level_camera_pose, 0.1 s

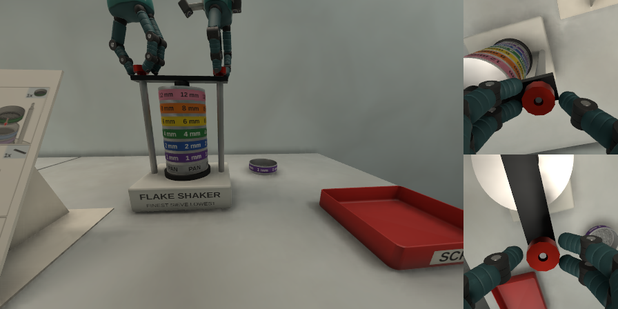R -27 -99 378, 0 100 0, 12 0 99, 32, tips 0 -25 145, 12 24 146, -12 24 147. L -196 -101 371, 3 100 1, -97 2 24, 33, tips 0 25 146, 12 -25 147, -12 -25 147. Base. Head -16 14. Camera 201, 0 25 97, 100 0 0
R493475345500600500512500599032t500500500i500500500m500500500 L451475343503600501403502524033t500500500i500500500m500500500 B500500500 E500500

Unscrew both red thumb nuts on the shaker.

R493475345500600500556500583032i500499500 L451475343502600501424501565033 E501500
